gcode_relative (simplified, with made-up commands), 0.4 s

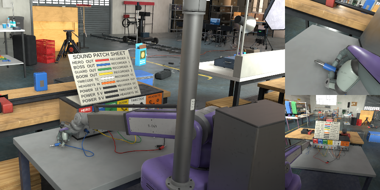R 844 281 -3, 0 39 -92, 100 0 0, 0, tips 17 33 104, 19 60 104, 6 36 87, -8 31 78, -18 33 70. Base. Camera -695 729 751, 81 -51 -28, -52 -85 4

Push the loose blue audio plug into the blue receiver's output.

G91 G1 X0.6 Y-0.5 Z-1.3 A0.0 B0.0 C0.0 S0.0
M100 (thumb) 0.5 3.0 -1.7
M100 (index) -0.3 0.0 -1.4
M100 (middle) 0.0 -2.1 -4.4
M100 (ring) 0.7 -1.3 -3.5
M100 (little) 1.1 -1.0 -3.9
